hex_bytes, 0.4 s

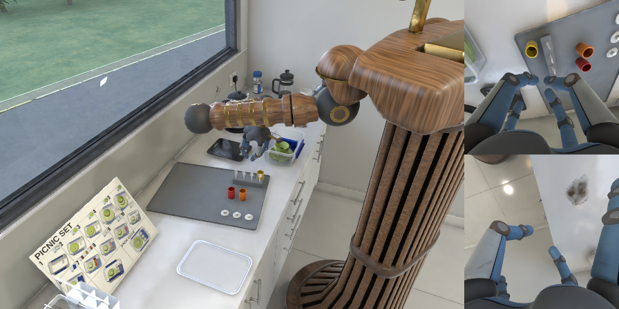R 582 933 1872, -1 100 -2, -7 2 100, 53, tips 0 -37 179, 146 0 158, 0 36 179, -146 0 157. L 78 945 1336, -20 98 2, 23 7 -97, 78, tips 0 20 179, 22 0 179, 0 -77 179, -22 0 179. Base. Camera 1102, -1 57 82, 100 2 0

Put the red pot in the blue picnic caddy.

800800800800800800BA28008008008008008008008008008008008004BEADE97D82372A5F699B800800800800800800800800800800800800800800800
